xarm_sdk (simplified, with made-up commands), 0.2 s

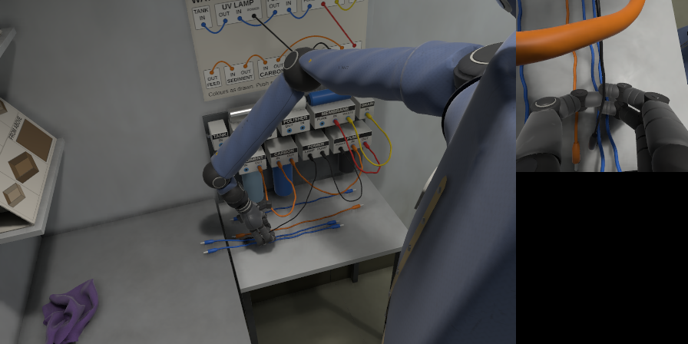R 658 -491 754, -33 -24 -91, -47 88 -6, 0, tips 0 -9 157, 15 4 159, -15 4 159. Base. Camera 152 473 1883, 38 -70 -61, -91 -41 -9
arm.set_servo_cartesian([658.3, -490.7, 754.0, -176.0, -24.0, -153.8])
arm.set_gripper_position(0)
arm.move_thumb(0.0, -8.6, 157.1)
arm.move_index(15.2, 4.0, 159.2)
arm.move_middle(-15.2, 3.8, 159.2)
base.move(0.0, 0.0, 0.0)

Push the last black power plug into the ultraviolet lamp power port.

arm.set_servo_cartesian([662.1, -485.8, 776.1, -176.1, -23.9, -153.8])
arm.move_thumb(0.0, -7.0, 156.3)
arm.move_index(15.2, 2.7, 158.9)
arm.move_middle(-15.2, 2.7, 159.1)
